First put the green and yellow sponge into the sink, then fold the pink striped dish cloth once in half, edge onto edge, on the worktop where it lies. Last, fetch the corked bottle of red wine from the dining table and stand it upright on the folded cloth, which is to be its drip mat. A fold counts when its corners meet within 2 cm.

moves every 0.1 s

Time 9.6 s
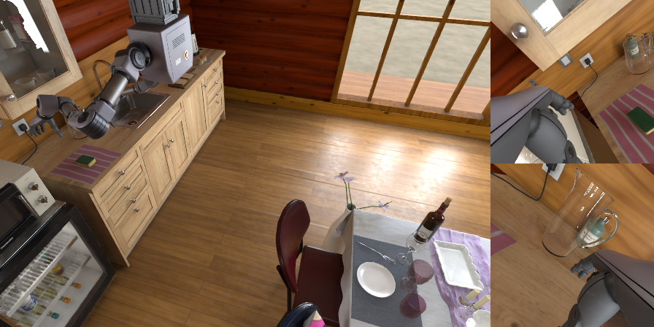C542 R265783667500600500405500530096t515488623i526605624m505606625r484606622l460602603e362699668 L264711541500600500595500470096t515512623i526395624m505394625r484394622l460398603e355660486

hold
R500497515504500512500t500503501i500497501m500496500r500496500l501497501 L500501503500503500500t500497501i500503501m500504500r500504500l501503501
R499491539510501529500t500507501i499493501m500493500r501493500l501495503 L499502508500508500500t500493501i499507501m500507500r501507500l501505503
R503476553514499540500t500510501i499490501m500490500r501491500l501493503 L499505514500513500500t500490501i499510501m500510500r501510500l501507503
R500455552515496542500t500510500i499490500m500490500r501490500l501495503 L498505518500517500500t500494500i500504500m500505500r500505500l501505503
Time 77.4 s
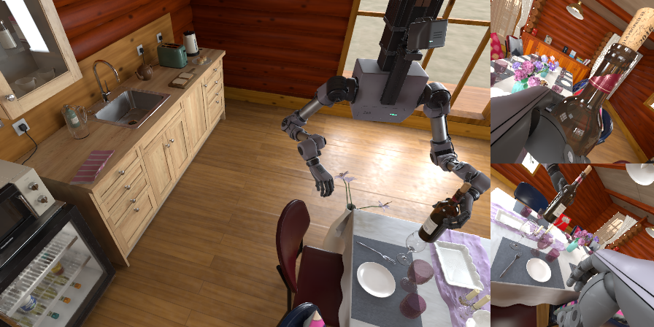C542 R594753483504596473559476423039t515520624i523574626m505574625r487574622l466575609e568734591 L698731430409542499498500600063t515492624i524416625m505412625r485410622l464415609e758741530

Lr500508500l499503501 B541460449
Lr500508500l499504501 B543457446
Lr500508500l499503501 B544456444
Lr500508500l498502500 B545455442
Lr500508500l498502500 B548452439
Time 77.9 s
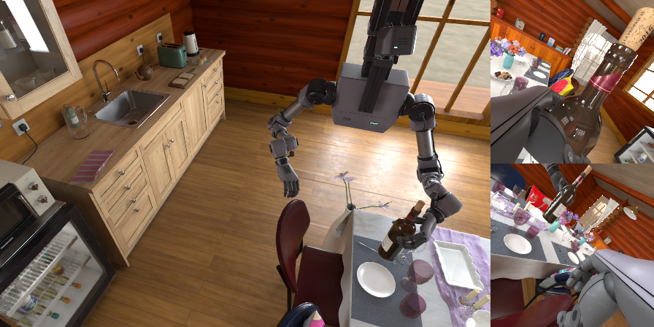C542 R553754483499596473543476413039t515520624i523574626m505574625r487574622l466575609e549734593 L644731410411542517518500598063t515492624i524416625m505413625r485410622l464415610e722741497

Lr500508500l498502500 B549450438
Lr500508500l499503501 B550449436
Lr500508500l499504501 B551447433
Lr500508500l498503501 B551447433
Lr500508500l498502500 B553446431
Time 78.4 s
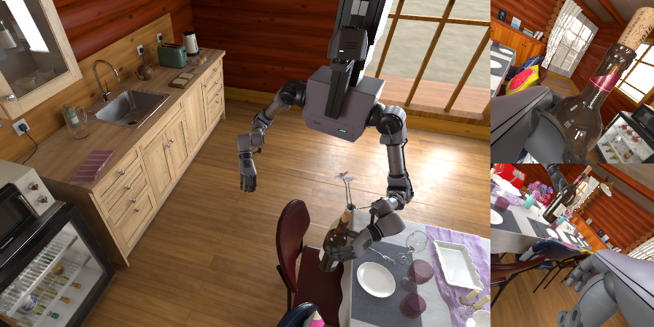C542 R505753492493596474522476405039t515520624i523574626m505574625r487574622l466575609e526734601 L577731400417542537540500591063t515492624i524416625m505413625r485410622l464415610e673741467

Lr500508500l498502500 B555444430
Lr500508500l498502500 B555445431
Lr500508500l498503501 B555443429
Lr500508500l498504501 B555443428
Lr500508500l498503501 B556442427
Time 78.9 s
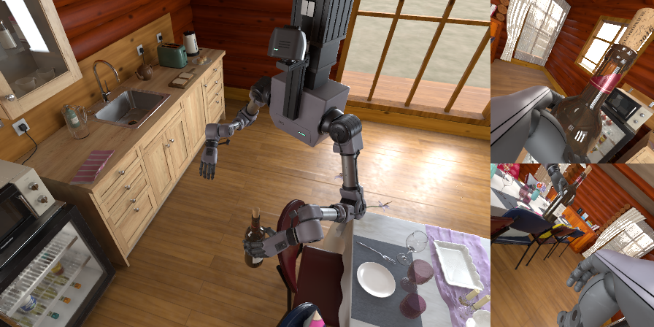C542 R456754515486596476497476403039t515520624i523574626m505574625r487574622l466575609e505734615 L502731408429542557562500578063t515492624i524416625m505412625r485410622l464415610e612741448

Lr500508500l498502500 B555444429
Lr500508500l498502500 B556443429
Lr500508500l498502500 B555444430
Lr500508500l498503501 B556443428
Lr500508500l498504501 B554445430
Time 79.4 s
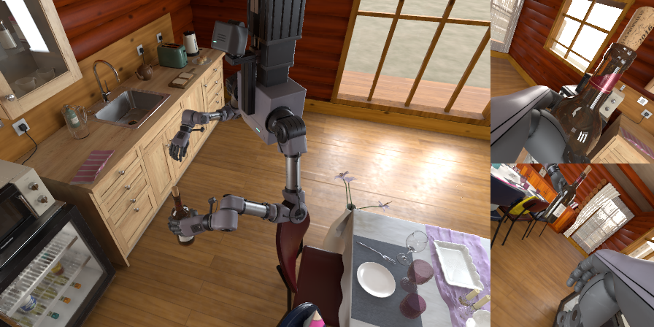C542 R414753550481596481472476407039t515520624i523574626m505574625r487574622l466575609e488734634 L432731434446542573580500560063t515492624i524416625m505412625r485410622l464415609e549741445

Lr500508500l498503501 B554444430
Lr500508500l498502500 B553445432
Lr500508500l498502500 B552447433
Lr500508500l498502500 B551449435
Lr500508500l498504501 B549450437
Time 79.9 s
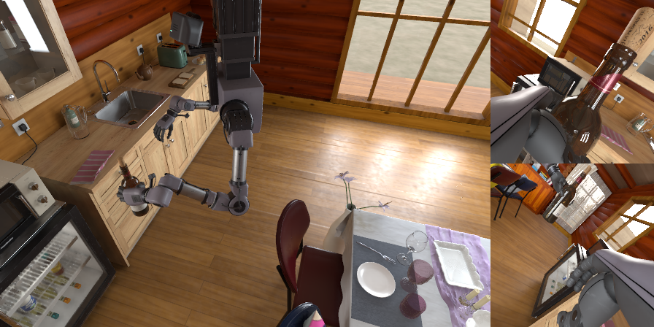C542 R385753592477596486450476417039t515520624i523574626m505574625r487574622l466575609e476734656 L373731476465542584592500538063t515492624i524416625m505412625r485410622l464415609e489741457

Lr500508500l498504501 B547452439
Lr500508500l498503501 B546454441
Lr500508500l498503500 B545455443
Lr500508500l498502500 B543457446
Lr500508500l498503500 B540460449
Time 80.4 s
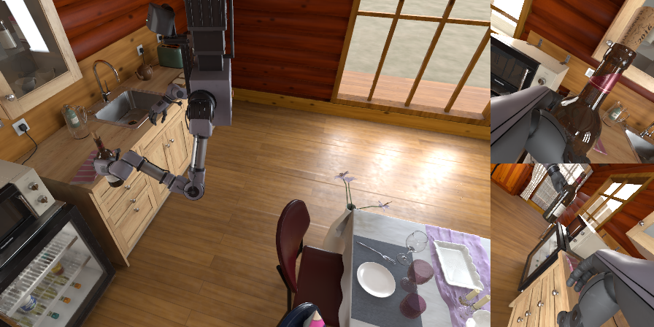C542 R368753633474596491434476429039t515520624i523574626m505574625r487574622l466575609e471734676 L332731522484542589598500518063t515492624i524416625m505412625r485410622l464415609e442741479

Lr500508500l498504501 B540461449
Lr500508500l498504501 B537464453
Lr500508500l498504501 B535466456
Lr500508500l498503500 B532468459
Lr500508500l497503500 B530471463
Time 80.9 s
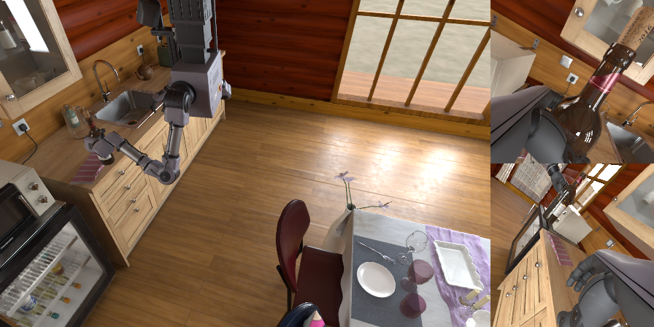C542 R362753667473596496423476441039t515520624i523574626m505574625r487574622l466575609e470734693 L308731563499542591600500501063t515492624i524416625m505412625r485410622l464415609e409741503

Lr500508500l498503500 B527474466
Lr500508500l498504501 B525477469
Lr500508500l498505501 B521480473
Lr500508500l498504501 B519482477
Lr500508500l497503500 B516485481
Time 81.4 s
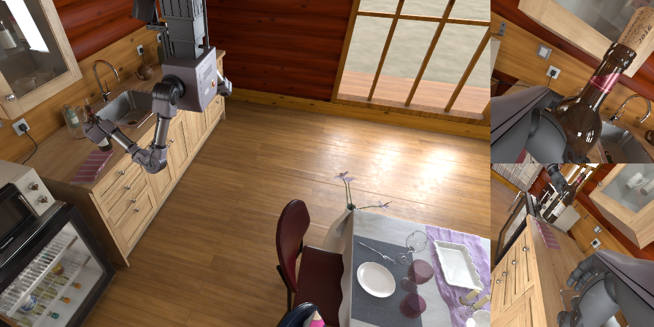C542 R360753690473596499417476449039t515520624i523574626m505574625r487574622l466575609e471734703 L296731592509542590600500491063t515492624i524416625m505413625r485411622l464415609e390741522

Lr500508500l497503500 B513488484
Lr500508500l497504500 B510491487
Lr500508500l498505501 B507494491
Lr500508500l498505501 B504496496
Lr500508500l498505501
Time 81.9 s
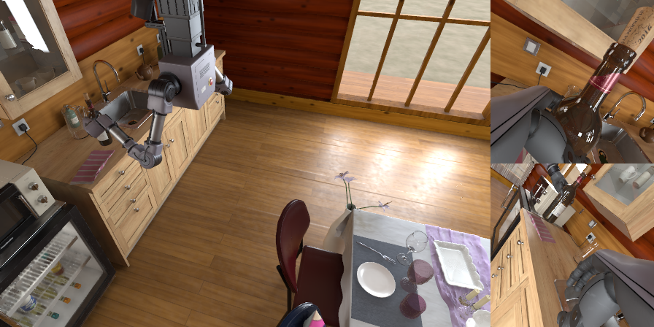C542 R360753698473596500415476453039t515520624i523574626m505574625r487574622l466575609e471734707 L292731603512542590599500487063t515492624i524416625m505413625r485411622l464416609e383741529

Lr500508500l497504501
Lr500507500l497504501
Ll497504501
Ll497504500
Ll497503500
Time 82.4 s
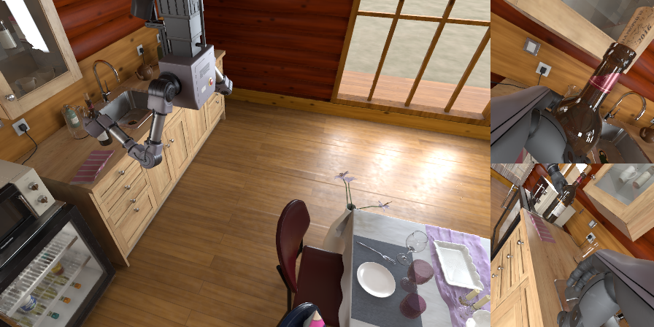C542 R361753698473596500415476453039t515520624i523574626m505574625r487574622l466575609e471734707 L292731603512542590599500487063t516492624i524416625m505413625r485411622l464416609e383741529

Ll497504500
Ll497505501
Ll497505501
Ll497505501
L498499499l497505501
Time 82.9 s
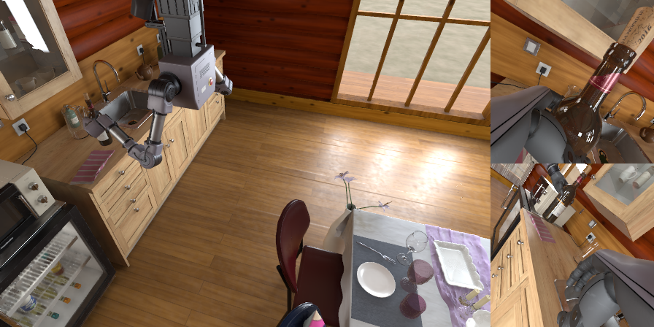C542 R361753698473596500415476453039t515520624i523574626m505574625r487574622l466575609e471734707 L292731603512542590599500487063t516492624i524416625m505413625r485411622l464416609e383741529

L491504493l497504501
L482510486500498500500l497504501
L471518478499497500500l497504500
L464523473499497500500l497503500
L462527471499497501500l497504500
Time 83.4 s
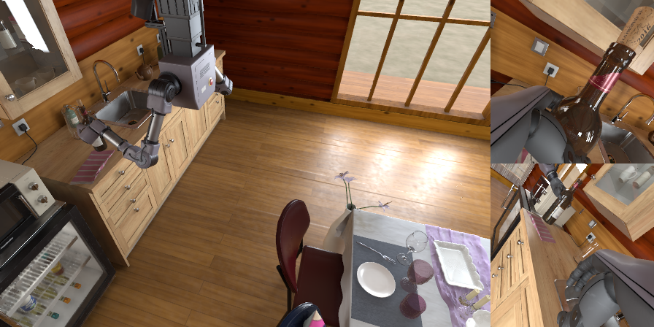C542 R361753698473596500415476453039t515520624i523574626m505574625r487574622l466575609e471734707 L282739596510542590599499490063t516492624i524416625m505413625r485411622l464416609e378738525

L465526473499497501500l497505501
L471528478499497500500l497505501
L478526484l497505501
L485526488l497505501
L489525491l497505501
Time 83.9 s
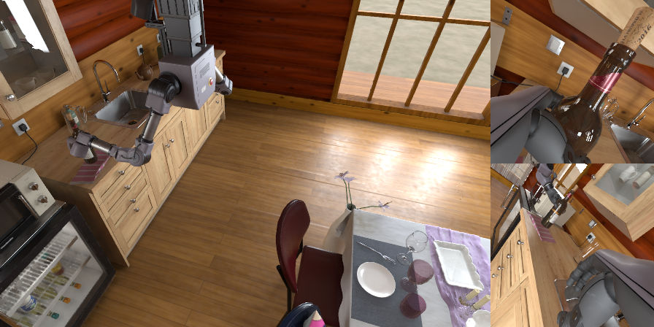C542 R361753698473596500415476453039t515520624i523574626m505574625r487574622l466575609e471734707 L268754585507542590600500493063t516492624i524416625m505413625r485411622l464416609e370735527

L493519495t505449485l497504501
L496512498l497504500
L499507499i498528495l497504500
L499506499i498528495l497505501
L499504499i498528495l497506501
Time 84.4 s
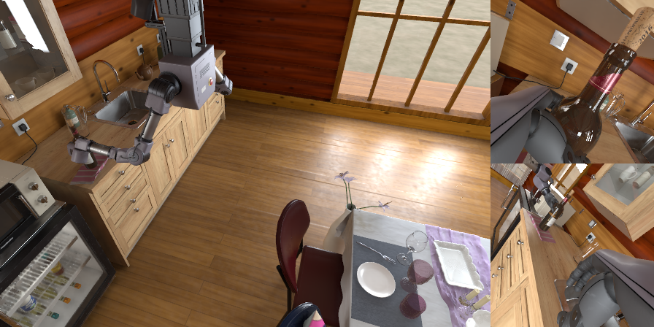C542 R361753698473596500415476453039t515520624i523574626m505574625r487574622l466575609e471734707 L266761584506542590600500493063t515492624i524416625m505413625r485411622l464415609e369735529

Li498528495l497506501
Ll496504500
Ll496504500
L501502500500500500500t503457491i499523497m500512498r500506500l497504501
Lt501483499i500509500m500505500r500502500l499501501
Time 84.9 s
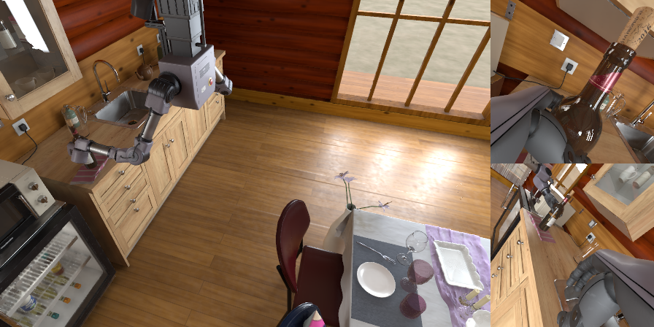C542 R360753698473596500415476453039t515520624i523574626m505574625r487574622l466575609e471734707 L266761584506543590600500493063t516492624i524416625m505413625r485411622l464416609e369735529

Lt500501500i500500501m500499500r500499500l500500501
Li500499500l500499500
Lt500499500m500499500r500499500
Lt500499500m500499500r500499500l500499500
Lt500501500i500498500m500497500r500497500l499497500
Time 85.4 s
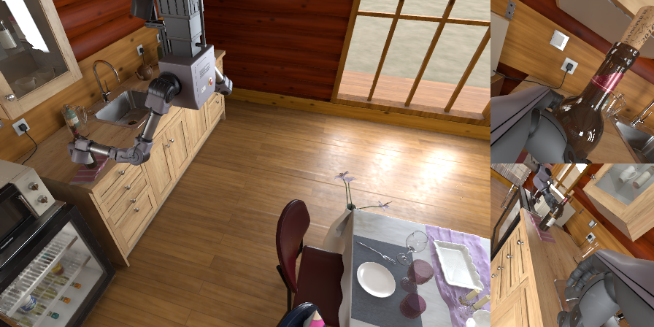C542 R360753698473596500415476453039t515520624i523574626m505574625r487574622l466575609e471734707 L266761584506543590600500493069t517496624i524414625m505411625r485409622l464415609e369735529

Lt499505500i501494500m500494500r499494500l499496499
Lt498508500i501490500m500492500r499491500l499493498
Lt498509500i501490500m500490500r499490500l498493497
Lt499508500i501491500m500490500r499491500l498490496
Lt500507500m500492500l498492497
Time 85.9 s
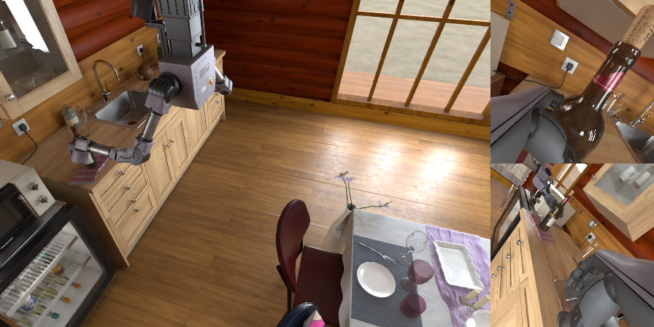C542 R360753698473596500415476453039t515520624i523574626m505574625r487574622l466575609e471734707 L266762584506543590600500493093t515507624i525401625m505398626r484396622l462406607e369735529

Lt500506499i501494499l498493496
Ll499495497
Lt500502500
Li500499500
hold
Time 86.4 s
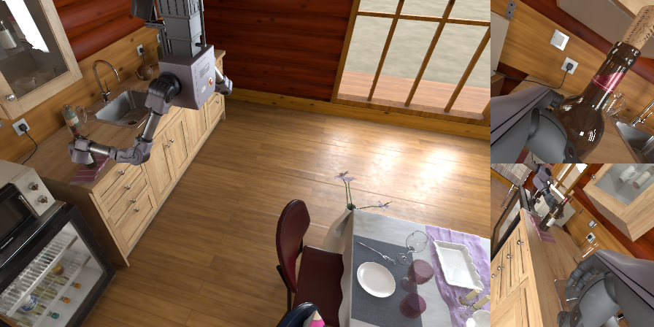C542 R360753698473596500415476453039t515520624i523574626m505574625r487574622l466575609e471734707 L266762584506543590600500493096t515513623i526395624m505394625r484394622l461401605e369735529

hold
L500500499
L499499489
L498498477
L497497468
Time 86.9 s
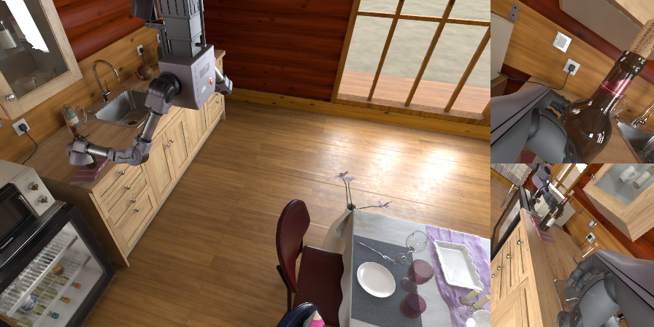C542 R360753698473596500415476453039t515520624i523574626m505574625r487574622l466575609e471734708 L266761578506543590600500493096t515512623i526395624m505394625r484394622l461401605e369734526

L498497466
L501496466
L504495466
L513493463
L522491461
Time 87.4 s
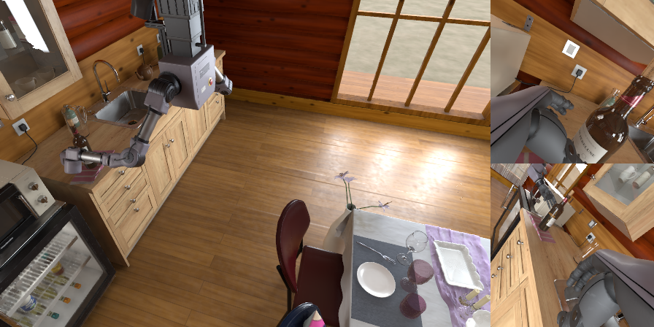C542 R360753698473596500415476453039t515520624i523574626m505574625r487574622l466575609e471734708 L269758560506543590600500493096t515512623i526395624m505394625r484394622l461401605e370726512

L530489459
L532488460
L527490468
L520493476
L511496488
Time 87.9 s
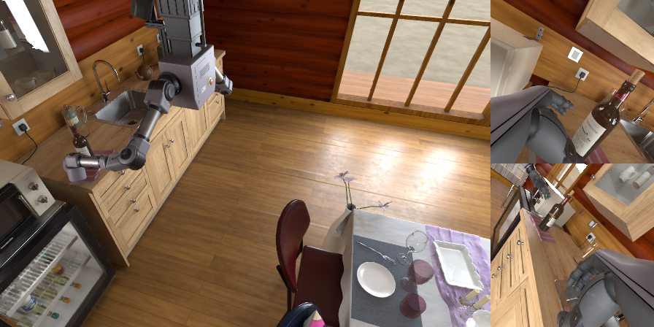C542 R360753698473596500415476453039t515520624i523574626m505574625r487574622l466575609e471734708 L282754544506543590600500493096t515512623i526395624m505394625r484394622l461401605e379708491

hold
L501500500
hold
hold
hold
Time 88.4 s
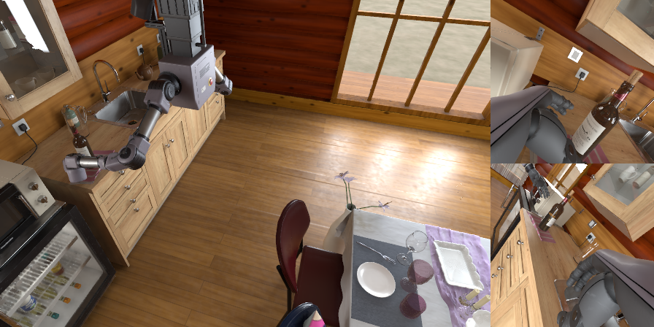C542 R360753698473596500415476453039t515520624i523574626m505574625r487574622l466575609e471734707 L283753543506543590600500493096t515512623i526395624m505394625r484394622l461401605e380706490

hold
hold
hold
hold
hold
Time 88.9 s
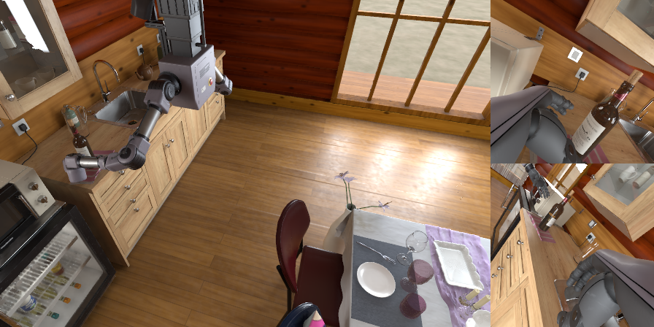C542 R360753698473596500415476453039t515520624i523574626m505574625r487574622l466575609e471734707 L283753543506543590600500493096t515512623i526395624m505394625r484394622l461401605e380706490

done
